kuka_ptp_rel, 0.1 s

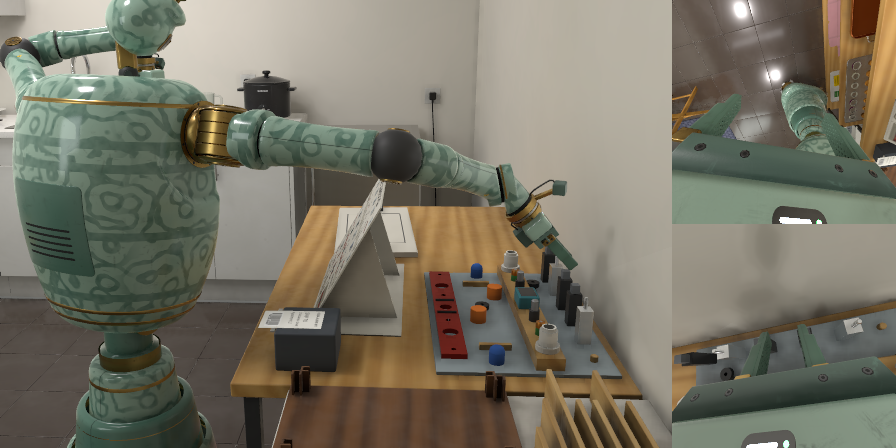R joints 81 82 -93 66 68 -54 -95, 455 -778 138, 31 -60 -73, -90 -44 -2, 37. L joints 146 60 -116 115 158 -119 91, 394 295 369, 0 0 -100, 0 -100 0, 110. Torso joints 326. Base. Camera -913 -1056 609, 82 49 -28, 51 -86 -2

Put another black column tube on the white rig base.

R: PTP_REL {A1 -0.90, A2 -0.23, A3 -0.21, A4 -2.05, A5 0.60, A6 2.30, A7 -1.95}
